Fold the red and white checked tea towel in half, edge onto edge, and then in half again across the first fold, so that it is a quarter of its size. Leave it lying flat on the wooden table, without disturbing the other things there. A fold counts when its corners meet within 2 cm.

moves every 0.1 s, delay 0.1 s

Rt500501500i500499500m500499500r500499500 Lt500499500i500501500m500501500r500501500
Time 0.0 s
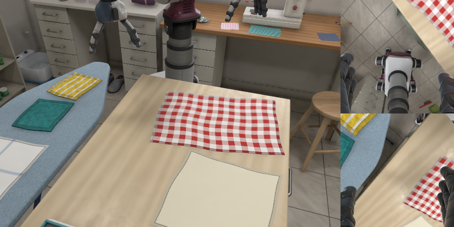C538 R454605478500600500590500545126t500425645i523574647m500574647r477574647e441505544 L570597525500600500410500455126t500576645i523426647m500426647r477426647e574502596

R504501501500491500500t500509500i500491500m500491500r500491500e492503499 L502502496500505500500t500491500i500509500m500509500r500509500
R511503501500477500500t500512500i500488500m500488500r500488500e486506497 L504505490500512500500t500488500i500512500m500512500r500512500
R517505502500463500500t500511499i500489499m500489499r500489499 L506508483500519500500t500489500i500511500m500511500r500511500
R521507503500454500500t500508499i500490499m500490499r500490499 L508510479500524500500t500492500i500511500m500511500r500511500
R523507503500449500500t500507500i500489500m500489500r500489500 L509510478500527500500t500493500i500511500m500511500r500511500
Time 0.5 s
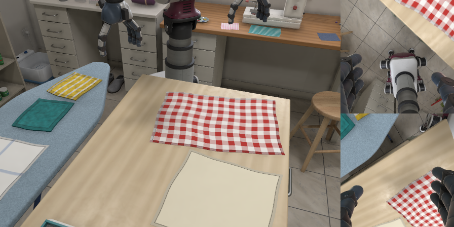C538 R460606478500600500566500575105t500437645i523560647m500560647r477560647e436507543 L572599520500600500403500474107t500564645i523439647m500439647r477439647e577505592

R523507503500448500500t500506500i500488500m500488500r500488500 L509510478500528500500t500494500i500511500m500511500r500511500
R523507503500448500500t500507500i500488500m500488500r500488500 L510511477499527500500t500494500i500511500m500511500r500511500
R523507503500449499500t500507499i500488500m500488500r500488500 L509511477499527500500t500493499i500511500m500511500r500511500
R523507503501449499500t500508499i500489500m500489500r500489500 L509511478500527500500t500492499i500511500m500511500r500511500
R523507503500448500500t500509500i500495500m500495500r500495500 L509510478500527500500t500491500i500504500m500504500r500504500e517522482
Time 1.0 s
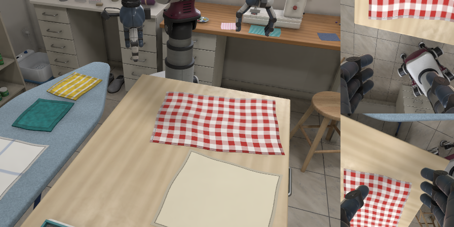C538 R473610480500600500469500595076t500447645i523541647m500541647r477541647e427517535 L577605507500600501404500529078t500553645i523458647m500458647r477458647e588516579

R523507503500448500500t500510500i500495500m500495500r500495500e498514485 L509511477499527500500t500490500i500505500m500505500r500505500e517523483
R524507504500449500500t500511500e500513485 L510511477499527500500t500489500i500504500m500504500r500504500
R523507504500449499500t500499500i500499500m500499500r500499500e501514484 L509511478500527500500t500490500
R523507503500448499500t500506500i500495500m500495500r500495500 L508511478500527500500t500498500i500503500m500503500r500503500
R523507503501448499500t500504500i500499500m500499500r500499500 L509511477499527500500t500490499i500508499m500508499r500508499
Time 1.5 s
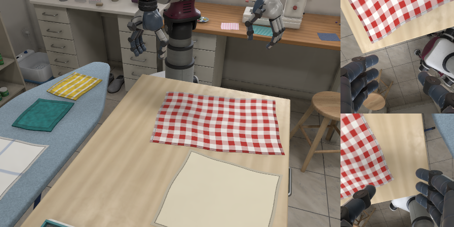C538 R485614482500600500405500530063t500456645i523536647m500536647r477536647e428524526 L582611495500600501430499571060t500541645i523463647m500463647r477463647e594529570

R523507503501448500500 L510510477499527500500t500497499i500502499m500502499r500502499
R523507503500449499500t500503500i500499500m500499500r500499500 L509510478500527500500t500489498i500504499m500504499r500504499
R523507503500449499500t500503500i500501500m500501500r500501500 L508511478500527500500t500501500i500496500m500496500r500496500
R523507503500448499500t500502500 L508511477499527500500
R523507503500448500500e514509487 L510511477499527500500
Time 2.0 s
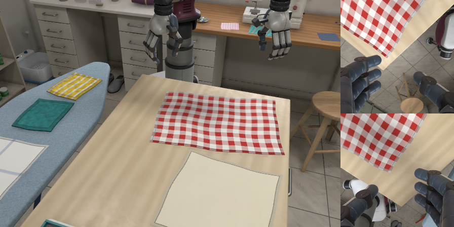C538 R497618483500600500420500441056t500461645i523535647m500535647r477535647e432531518 L587616483500600500472499596053t500536645i523465646m500465646r477465646e595544561

R521506504500452499500e513508489 L509510479499526500500
R519505503500457499500 L507509482500523500500
R515505502500465499500 L505507485500518499500
R512504502500472500500 L504507487499515499500
R508502501500482500500 L504504491499510499500
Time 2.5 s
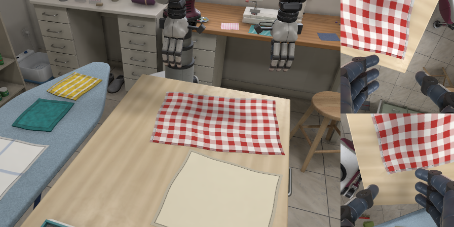C538 R506620485500600500475500403057t500461645i523536647m500536647r477536647e437534514 L590620475500600500507500600057t500538645i523464646m500464646r477464646e590558555

R504501501500492500500
hold
L499500500500500500500
hold
hold
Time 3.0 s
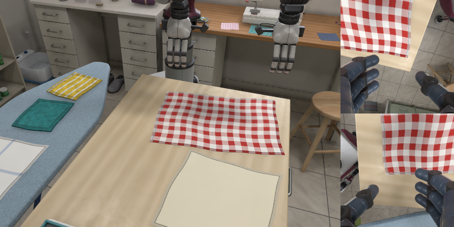C538 R508621485500600500486500401057t500461645i523536647m500536647r477536647e438535513 L591621474500600500514500599057t500538645i523464646m500464646r477464646e586563553

R500501500 L500502500
R500506500e497510497 L500507500e501503499
R500515499501500500500e496521494 L500516500e504504498
R500523499e496528492 L500524499501500500500e505506498
R500527499e497530491 L501528498e506506497
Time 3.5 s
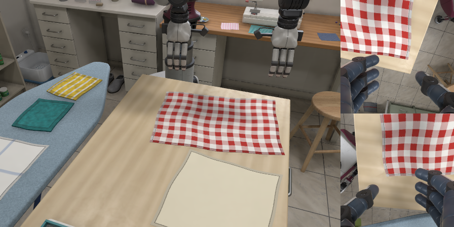C538 R507627485500600501486501401057t500461645i523536647m500536647r477536647e437542510 L591627473500600501514499599057t500538645i523464646m500464646r477464646e588565552

R501526499e497529491 L501526499e507505496
R500520499500500500500e497525492 L501520500500500501500e507502497
R500518500e497523493 L500518500e506501497
R500521500e497524492 L500521500e505502496
R500520500e497523492 L500520500e504501497
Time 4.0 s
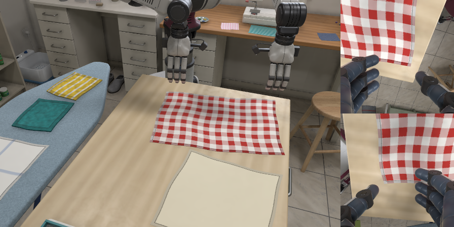C538 R508639485499600501486501401057t500461645i523536647m500536647r477536647e436556506 L591640473499600501514499599057t500538645i523464646m500464646r477464646e591567551

R500515500e497520494 L501514500e503499497
R500513501e495521494 L500511501e503497498
R500510501e493522494 L500508501500500499500e502495499
R500503500499500500500 L500500500499500499500e498492501
R499497501 L499495501
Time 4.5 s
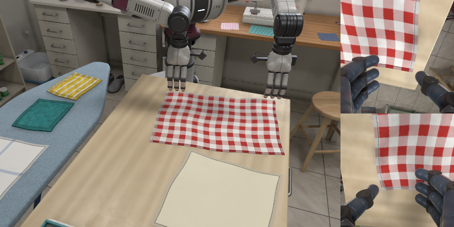C538 R508645484500600501486500401057t500461645i523536647m500536647r477536647e433566503 L591645473500600501514499599057t500538645i523464646m500464646r477464646e592565550

hold
hold
R501504497501500500500
hold
R499504503 L500503503
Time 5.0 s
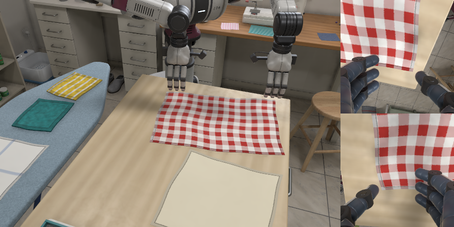C538 R507644485500600500486500401057t500462645i523536647m500536647r477536647e433565503 L591644473500600500514500599057t500538645i523464646m500464646r477464646e591564550

R498515506 L501515505
R497527507 L502528505
R496533508500499500500 L502533506
R497531508 L501530507500499500500
R498524505 L500525504
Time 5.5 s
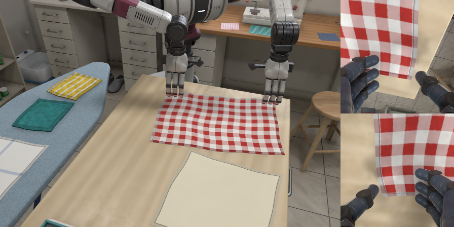C538 R506656489500600500487500401056t500462645i523536647m500536647r477536647e433569501 L592656476500600500513500599057t500538645i523464646m500464646r477464646e592567550

R499516501 L500516501
R500507500 L500507500
hold
hold
hold
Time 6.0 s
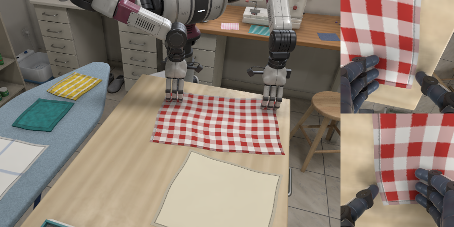C538 R506660489500600499487499401057t500462645i523536647m500536647r477536646e434570500 L592660477500600500513500599057t500538645i523464646m500463646r477464646e593568549

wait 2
R500502500 L500502500499501501500
R500503500499501500500i500501500m500501500 Lm500500501r500500501
L500502500
R500503499
L500503500
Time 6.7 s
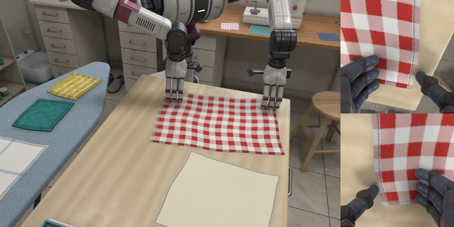C538 R506660489500600498486498401057t500462645i523536647m500536647r477536646e434570500 L592660477499600498514502599056t500538645i523464646m500464647r477464647e593568549

hold
Rr500500501
Rt500501500
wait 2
R500504499501500499500t500505500i500495500m500495500r500495500 Lt500495500i500505500m500505500r500505500
R500503499501499499500 L500503500501499499500
Rt500505500i500495500m500495500r500495500 L500503500502499499500t500495500m500505500r500505500
Rt500505500i500495500m500495500r500495500 Lt500495500i500505500m500505500r500505500
